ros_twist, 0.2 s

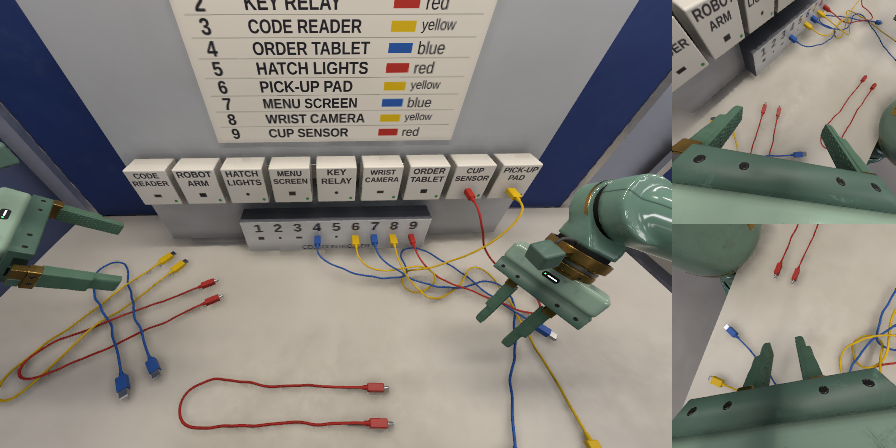R 321 -256 130, -24 44 -87, 87 50 2, 32. L 424 316 216, 29 -57 -77, -89 -45 0, 110. Base. Head -3 44. Camera 170 -4 503, 72 -4 -70, -5 -100 0

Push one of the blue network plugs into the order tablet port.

right_twist: {linear: {x: -0.046, y: -0.087, z: -0.005}, angular: {x: 0.01, y: -0.02, z: 0.70}}
right_gripper: {position: 0.028}
left_twist: {linear: {x: 0.000, y: 0.000, z: 0.000}, angular: {x: 0.00, y: 0.00, z: 0.00}}
left_gripper: {position: 0.110}
cmd_vel: {linear: {x: 0.000, y: 0.000}, angular: {z: 0.00}}
head: {pan: 0.00, tilt: 0.00}
